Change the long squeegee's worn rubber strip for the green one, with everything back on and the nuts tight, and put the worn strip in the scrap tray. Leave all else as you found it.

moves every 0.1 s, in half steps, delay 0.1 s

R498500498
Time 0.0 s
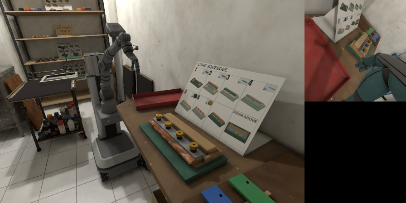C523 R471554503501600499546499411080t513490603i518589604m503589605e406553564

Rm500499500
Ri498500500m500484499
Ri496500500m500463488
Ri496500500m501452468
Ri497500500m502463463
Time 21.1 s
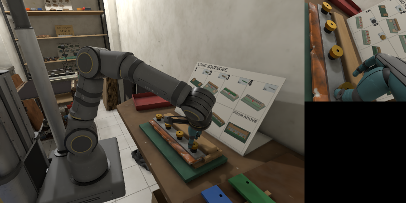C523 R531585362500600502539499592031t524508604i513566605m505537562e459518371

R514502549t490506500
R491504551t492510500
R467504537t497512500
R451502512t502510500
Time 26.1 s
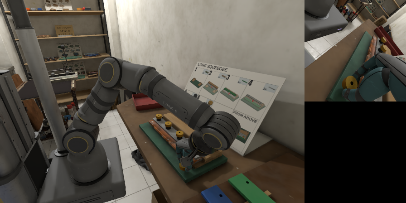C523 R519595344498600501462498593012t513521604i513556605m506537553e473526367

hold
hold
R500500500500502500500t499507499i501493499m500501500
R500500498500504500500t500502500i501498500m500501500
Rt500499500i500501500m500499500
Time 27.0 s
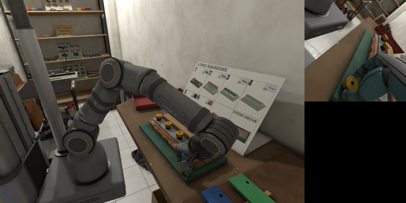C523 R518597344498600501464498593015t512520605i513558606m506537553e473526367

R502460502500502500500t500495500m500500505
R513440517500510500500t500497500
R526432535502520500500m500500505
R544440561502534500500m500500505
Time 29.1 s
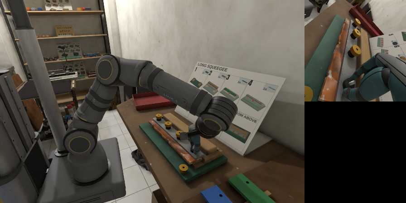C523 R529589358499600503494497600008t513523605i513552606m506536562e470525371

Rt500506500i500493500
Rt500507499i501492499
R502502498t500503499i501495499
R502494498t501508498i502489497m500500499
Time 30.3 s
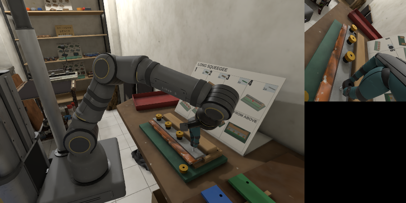C523 R528582358499600503491497600006t512524605i513550607m506537557e468523370

R421526498500462500500m500500498
R414544495500462500500
R421556496500462500500
R448560497m500501498
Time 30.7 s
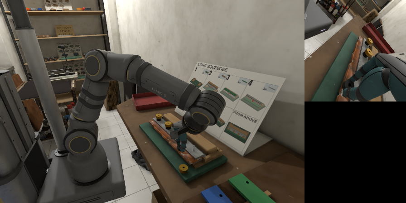C523 R517585357499600503474497596008t512523605i513550607m506537555e463520370

R476556500500486502500
R494542501
R502530500
hold
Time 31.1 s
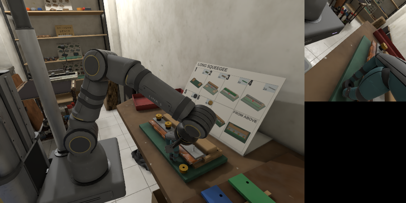C523 R511595357498600503463497593008t512523605i513550607m506538553e462520370

hold
hold
R500500500
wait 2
R502500500500502500500t501508498i502491498
Rt499500500i500499500
R502500500500504500500t500499500i500501500
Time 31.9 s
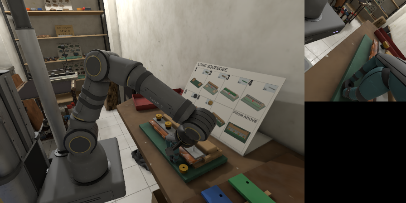C523 R511597357498600503463497593008t512523605i513550607m506538553e463520370

Rt500499500i499502500
Rt501499500
R500496500t500498500i499504500
R502478500t501494499i499512498m500499503
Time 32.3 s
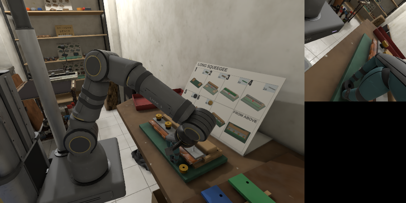C523 R511597357498600503465497593011t512520606i513551607m506538553e463520370

R504456503500502500500t501489498i500518495m500499506
R507434516500516500500t501488499i500517497
R515426531500534500500t500494500i500510499m500500503
R524434551500560500500t500499500i500502501m500500504
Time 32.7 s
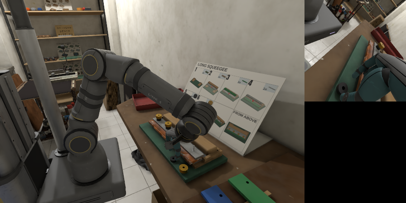C523 R512591358498600502467497594027t513511604i512565604m506536558e460519369

R531452566498578500500t500503500
R538464576500590500500
R538472576500588500500t500502500
R530488560500572500500
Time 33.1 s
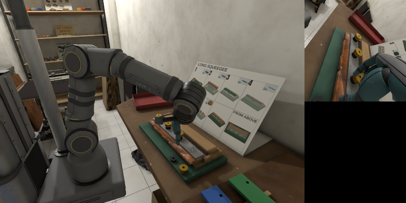C523 R516582368499600501505499600028t513511605i512567605m506536561e449515368

R519506542500550500500
R511514520
R505510509
hold
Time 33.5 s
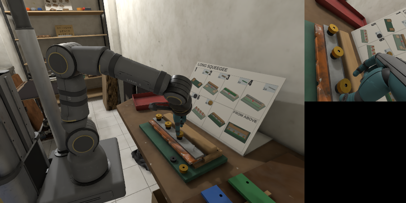C523 R520581376499600501538499593027t513512605i512567605m506536562e441514365

hold
hold
R500508498
R500514498
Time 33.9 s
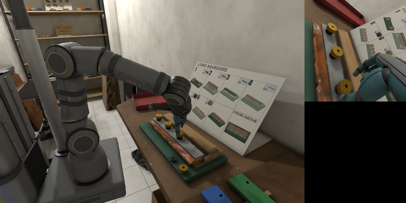C523 R520582377500600502539499592027t513512605i512567605m506536562e440514365

R501520496
R502522498
R502518498
R500512500
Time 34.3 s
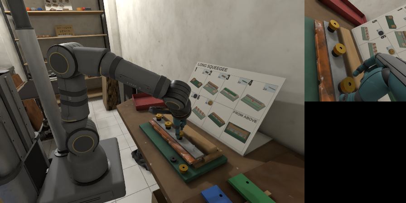C523 R520584377500600502539499592027t513512605i512567605m506536562e441514366

hold
R500502500
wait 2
R523500510
R543498522
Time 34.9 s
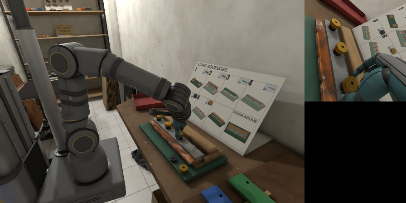C523 R520586377500600502539499592027t513512605i512567605m506536562e442514366

R551500535
R539502545500502498500
R511502551
R485500550t501502500
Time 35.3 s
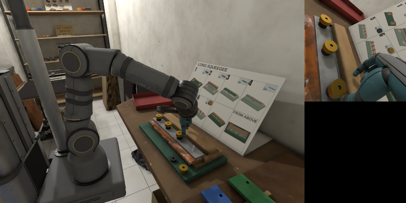C523 R526586380499600501539499592029t512510605i512567605m506536562e448515369

R464500534t502502500
R453500516t504502500
R455500488t506500500
R466500464t506497500
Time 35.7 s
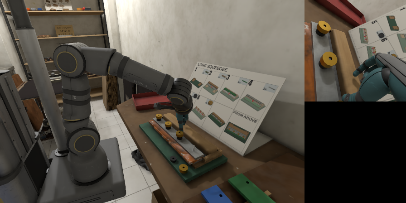C523 R523586388500600502539498592023t509515604i512567605m506536562e443514367

R491500450
R514498446t501493501
R537496462t498493501
R547496484t495493500
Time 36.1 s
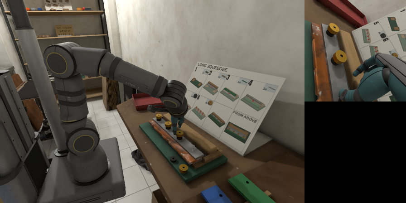C523 R519586382500600502539498592024t519515604i512567605m506536562e440514365

R546498514t493497500
R534498536t492502500
R512500549t494506500
R487500549t497509500
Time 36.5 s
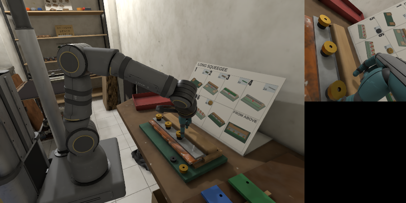C523 R526586381500600502540499592036t512503604i512567605m506536562e447515369

R464502532t501509500
R452502510t504506500
R452502482t506503500
R466500462t506499500
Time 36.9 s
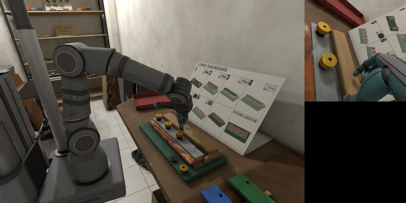C523 R522586388500600501539499592024t508515604i512567605m506536562e442514367

R491500450t505496501
R513498447t502492501
R535498461t498491501
R548498480t495491501
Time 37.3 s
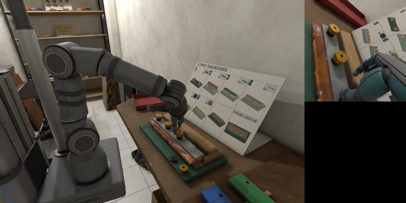C523 R519586382500600502539498592021t518518604i512567605m506536562e440514365

R551498511t491495500
R540498536t491500500
R516500549500498500500t494504500
R490500547t498505500
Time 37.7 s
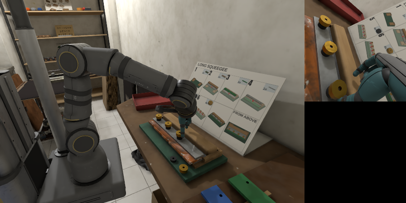C523 R526585381500600502540499592033t512506605i512567605m506536562e447515369

R467500529t500505500
R454500510t504506500
R454500486t507504500
R464502463t509499501
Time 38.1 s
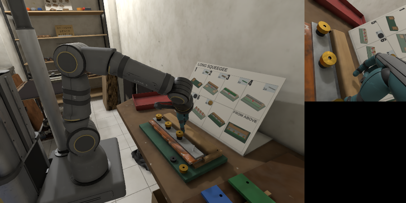C523 R523585387500600502538498592024t505515604i512567605m506536562e443514367

R489502449t508494501
R513504447t505489501
R539502462t500486501
R552502483t495487501
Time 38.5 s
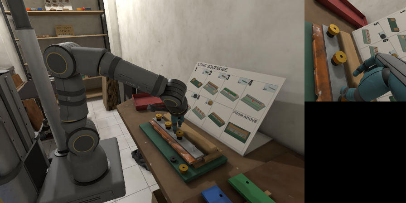C523 R519585382500600502539498592019t520520604i512567605m506536562e440514365

R551500511t492492501
R539500533t491499500e532504526
R512498547t492504500
R485498548t495506500
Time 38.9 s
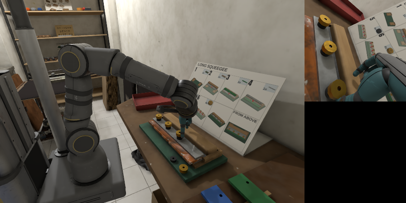C523 R526585381500600502539499592036t514503604i512567605m506536562e447515369

R462498534t498507500
R449500513t503507500
R451498487t508505501
R463498465t510500501
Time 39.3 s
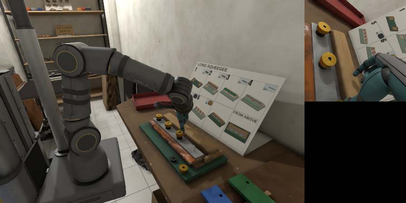C523 R523585388500600502538498592025t504514603i512567605m506536562e443514367

R488500451t508496501
R513502449t505493501
R537504464t501491501
R552504483t497491501
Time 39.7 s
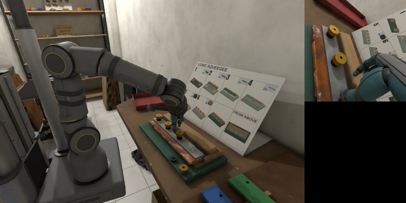C523 R519585382500600502539498592021t518518604i512567605m506536562e439514365

R554504507t492493500
R542502530t491500500
R516502546t490507500
R492500547t494511500
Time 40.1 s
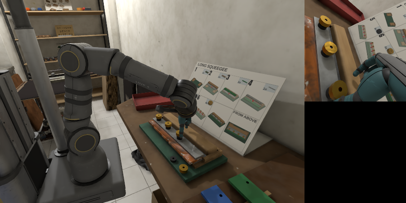C523 R526585381500600502539499592038t515501604i512567605m506536562e447515370

R468502533t498513500
R454502510t503511500
R454502484t506507500
R464500461t508502500
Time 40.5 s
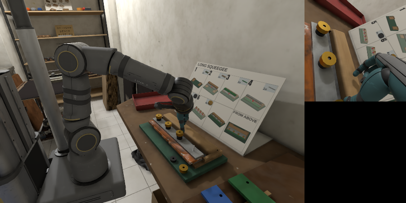C523 R523586387500600501538499592024t505515603i512567605m506536562e443514368

R489500447t507496501
R512500445t505489502
R536502458t500484502
R549502478t494482502
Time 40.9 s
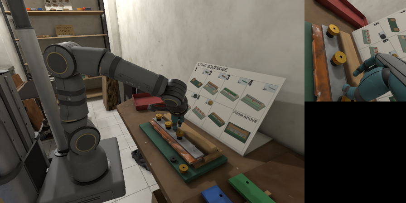C523 R519585383500600502538498592013t518526602i512567605m506536562e440514365

R552502507t488484501
R541502534t486494500
R514502549t488502500
R485502548t493505500
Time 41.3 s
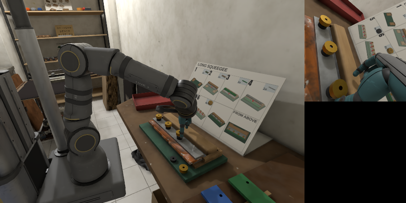C523 R526585381500600502539499592036t514503604i512567605m506536562e447515369

R464500532t497506500
R452498510t502506501
R454498482t508503501
R465498455t509499501
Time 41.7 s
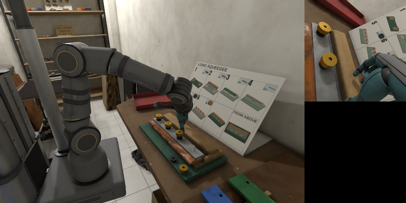C523 R524586388500600501538499592028t503511603i512567605m506536562e443514367

R487500437t507494501
R506500430t502492501
R513502447t499494500
Rt499497500
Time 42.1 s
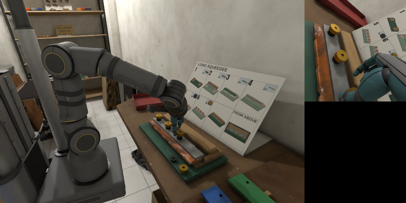C523 R518585380500600502539498592026t515513605i512567605m506536562e439514364

Rt498500500
hold
Rt499502500
hold
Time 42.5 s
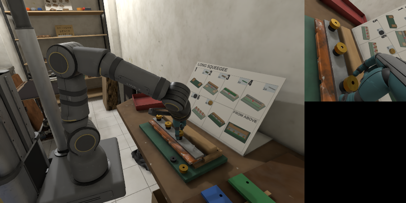C523 R520585376500600502539498592028t513511605i512567605m506536562e441514365

R502498500500496500500t500505500i500495501
R502496500500488500500t500505500
R502496502500480500500i500495500
R502498502500476500500t499505500i500493500
R500498502500480500500t499505500i500493500
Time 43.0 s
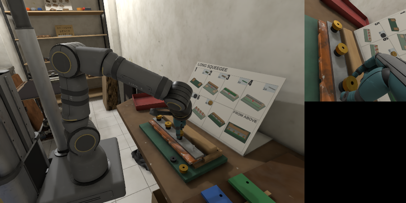C523 R520585376500600502534498594021t513516605i512562606m506536562e443514366

Rt500505500i500494500
R500498500500494500500t500505500i500493500
Rt500502499i500496499
R502500500500488500500t500506498i501492498
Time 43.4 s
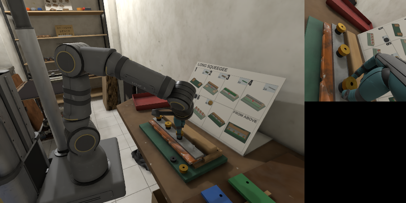C523 R520585377500600502525498597014t512519605i512557606m506536562e445514368

R502500500500472502500t501510497i502490496m500500497
R502500498500450502500i502490497e557514536
R502500498500430500500t501510498
R502500498500420500500m500500497
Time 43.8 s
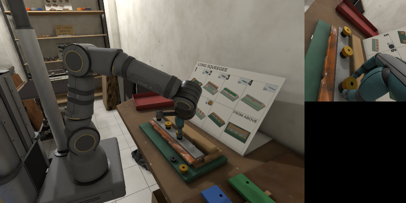C523 R520585376499600501512499599013t513520604i513555605m506537560e449515370

R502500498500420500500
R502498500500438500500m500500497
R500494500500462500500
R500492500m500500497
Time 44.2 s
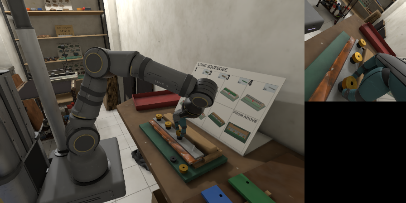C523 R520585376499600501469499595012t513521604i513555605m506537557e460519376

hold
hold
Rt499509498m500501498
hold
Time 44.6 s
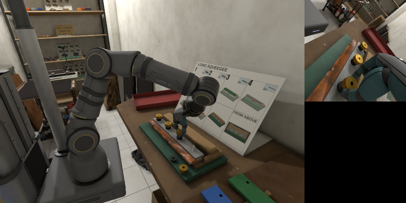C523 R520584376499600501462499593012t513521604i513555605m506537554e461520376

hold
R502492500
R502486498
R502484498
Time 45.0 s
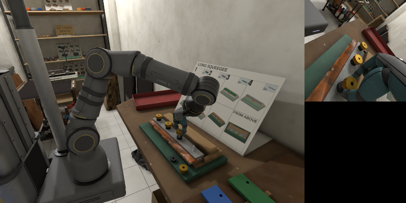C523 R520584376499600501462499593013t512521604i513555605m506538553e461520376

R500486498
R489490494
R471494489
R449506481502500502500
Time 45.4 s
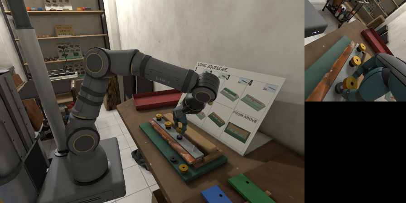C523 R519581375499600501462499593013t512521604i513555605m506538553e460519376

R430522473
R428542473
R435556478
R458560487
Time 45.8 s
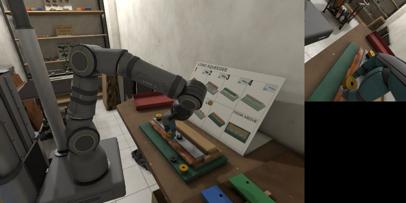C523 R510584372499600501463498593013t512521604i513555605m506538553e453516372

R479558494t502509498
R494546497
R500532498
R502516498
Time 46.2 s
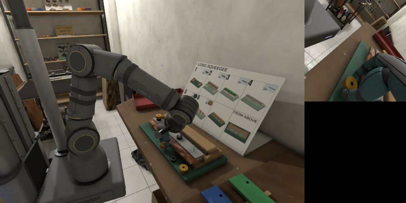C523 R505594370498600502462498593013t513521604i513555605m506538553e451516371

hold
hold
hold
R500500498500502500500t500507499i501492498
R500502498500504500500t500502500i500497500
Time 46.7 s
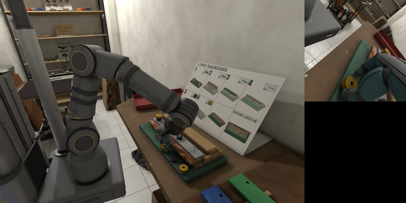C523 R505596370498600501462498593013t514521604i513555605m506538553e453516371

Rt500499500i500501500
Rt500499500i500502500
Rt500498500i500502500
R502496500t500498500i500502500
R500482500t500495500i500506500m500500502
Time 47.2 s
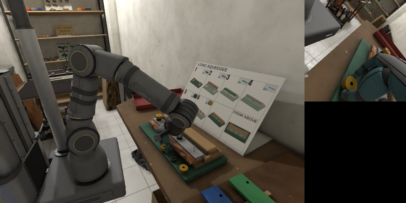C523 R505596370498600501464498593016t513519605i513557606m506538553e452516371

R504464503500502500500i500506500m500499505
R517442507500510500500t500497500m500498506
R536428512500520500500m499499506
R565434522502534500500m499500505
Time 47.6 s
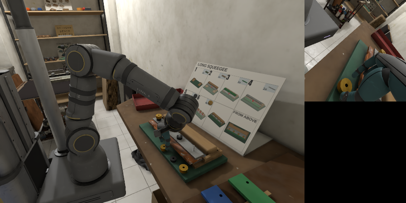C523 R505593370498600501465498594022t513515605i513563606m506537555e450515370

R584452529504544501500e529510521
R574484527504540501500e534512524
R551508519502528500500m500500501
R525516510
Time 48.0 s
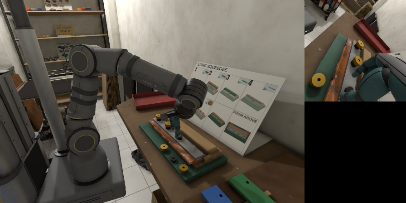C523 R515583374498600502483497599023t513514605i513564606m505536561e453517372

hold
Rm500500501
hold
hold
